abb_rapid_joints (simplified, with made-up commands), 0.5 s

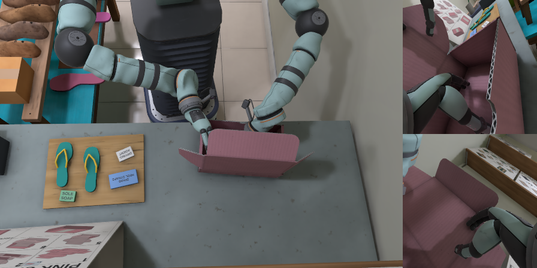R joints 92 33 -98 96 17 -89 144, 625 1 171, 79 11 -61, 60 8 79, 44, tips 13 11 104, 18 67 105, 4 67 105. L joints 71 41 -71 70 103 -48 -7, 601 94 13, 2 -1 -100, -56 83 -2, 81, tips 14 10 103, 18 -89 104, 3 -93 105. Torso joints 264. Base. Camera 857 -95 981, -33 10 -94, 18 98 4
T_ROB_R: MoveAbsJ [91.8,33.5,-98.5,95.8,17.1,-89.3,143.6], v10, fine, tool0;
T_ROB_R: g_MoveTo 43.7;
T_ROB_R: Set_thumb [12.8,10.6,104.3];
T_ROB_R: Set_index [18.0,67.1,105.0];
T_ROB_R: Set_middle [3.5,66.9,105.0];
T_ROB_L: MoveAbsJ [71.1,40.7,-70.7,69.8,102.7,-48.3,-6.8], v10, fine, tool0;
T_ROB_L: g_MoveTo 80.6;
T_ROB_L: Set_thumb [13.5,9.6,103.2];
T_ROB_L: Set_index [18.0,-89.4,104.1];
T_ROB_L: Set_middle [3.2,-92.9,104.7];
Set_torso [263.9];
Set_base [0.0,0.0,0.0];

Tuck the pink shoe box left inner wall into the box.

T_ROB_R: MoveAbsJ [93.3,33.0,-100.4,88.8,14.6,-81.1,143.4], v80, fine, tool0;
T_ROB_R: g_MoveTo 44.2;
T_ROB_R: Set_thumb [12.8,9.9,104.3];
T_ROB_R: Set_index [18.1,66.8,105.0];
T_ROB_R: Set_middle [3.7,68.8,105.7];
T_ROB_L: MoveAbsJ [71.3,40.0,-71.2,68.6,103.3,-49.5,-6.9], v10, fine, tool0;
T_ROB_L: g_MoveTo 70.6;
T_ROB_L: Set_thumb [13.9,4.7,104.1];
T_ROB_L: Set_index [18.0,-89.5,103.7];
T_ROB_L: Set_middle [4.1,-80.3,107.2];
Set_torso [263.0];
Set_base [0.0,0.1,0.0];
